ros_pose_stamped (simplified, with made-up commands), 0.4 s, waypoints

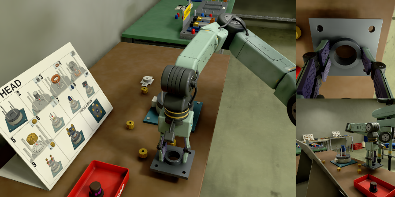R 575 138 64, 0 0 -100, -100 -2 0, 50. Base. Camera 451 714 643, 28 -79 -55, -95 -32 -1
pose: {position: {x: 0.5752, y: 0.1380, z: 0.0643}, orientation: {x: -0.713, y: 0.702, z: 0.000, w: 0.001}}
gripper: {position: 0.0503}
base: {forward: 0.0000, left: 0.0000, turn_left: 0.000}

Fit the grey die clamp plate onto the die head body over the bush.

pose: {position: {x: 0.5808, y: 0.1147, z: 0.1377}, orientation: {x: -0.713, y: 0.702, z: -0.001, w: 0.001}}
gripper: {position: 0.0396}
base: {forward: 0.0002, left: -0.0001, turn_left: 0.000}
